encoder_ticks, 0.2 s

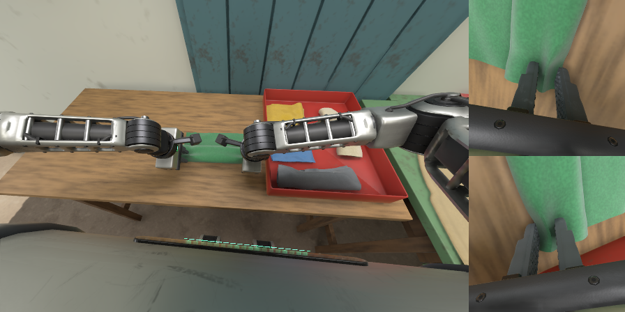R joints 72 21 -102 113 46 -79 8, 380 -14 825, 35 7 -94, 94 2 35, 19. L joints 70 60 -102 129 42 -67 -8, 373 200 824, 35 -5 -93, -94 -3 -35, 20. Torso joints 414. Base. Head 5 58. Camera 109 6 1272, 53 5 -85, 9 -100 0
2872,2286,883,3338,2572,1147,2142,19,2840,2728,890,3510,2527,1290,1959,20,414,0,0,2048,2106,2707

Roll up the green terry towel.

2870,2282,878,3344,2562,1138,2152,14,2836,2729,888,3517,2516,1288,1966,15,413,0,0,2048,2105,2707
